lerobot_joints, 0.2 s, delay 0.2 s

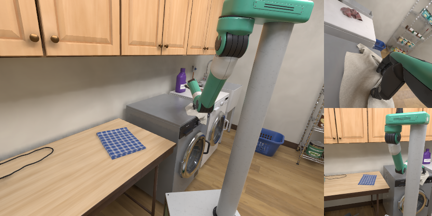R joints 95 23 81 -33 -86 62, -79 -635 871, 0 -3 -100, -94 -34 1, 58, tips 21 19 153, 30 97 155, 6 97 155. Camera 517 780 1393, -17 -92 -35, -99 15 8
{"j1.pos": 95.0, "j2.pos": 23.3, "j3.pos": 81.2, "j4.pos": -32.9, "j5.pos": -85.9, "j6.pos": 62.3, "grip.pos": 49, "thumb_x.pos": 20.8, "thumb_y.pos": 18.8, "thumb_z.pos": 153.3, "index_x.pos": 29.6, "index_y.pos": 97.1, "index_z.pos": 154.5, "middle_x.pos": 5.8, "middle_y.pos": 97.1, "middle_z.pos": 154.7}

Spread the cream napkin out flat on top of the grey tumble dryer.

{"j1.pos": 94.4, "j2.pos": 23.1, "j3.pos": 80.7, "j4.pos": -32.7, "j5.pos": -85.2, "j6.pos": 62.3, "grip.pos": 49, "thumb_x.pos": 20.8, "thumb_y.pos": 19.8, "thumb_z.pos": 153.3, "index_x.pos": 29.5, "index_y.pos": 97.3, "index_z.pos": 154.6, "middle_x.pos": 5.0, "middle_y.pos": 98.8, "middle_z.pos": 155.0}
